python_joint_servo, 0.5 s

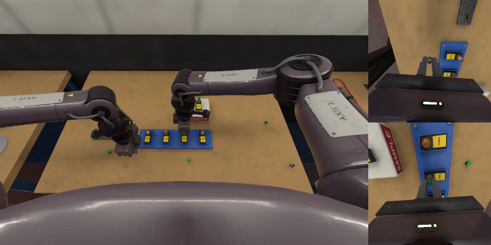R joints 83 10 -108 83 -70 -5 74, 449 1 79, 0 0 -100, -100 0 0, 13. L joints 85 56 -108 126 -73 -15 63, 337 203 117, 0 -1 -100, 100 -8 0, 13. Torso joints 867. Base. Head 0 60. Camera 123 2 701, 50 0 -86, 0 -100 0
right.servo_j([1.441, 0.168, -1.885, 1.454, -1.220, -0.095, 1.292])
right.gripper.move(0.013)
left.servo_j([1.483, 0.984, -1.893, 2.200, -1.268, -0.270, 1.107])
left.gripper.move(0.013)
torso.move(0.867)
base.move(0.000, 0.000, 0.000)
head.move(0.001, 1.039)

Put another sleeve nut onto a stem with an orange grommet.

right.servo_j([1.442, 0.169, -1.884, 1.456, -1.222, -0.094, 1.293])
right.gripper.move(0.000)
left.servo_j([1.483, 0.840, -1.830, 1.958, -1.288, -0.179, 2.073])
left.gripper.move(0.000)
head.move(0.003, 1.038)
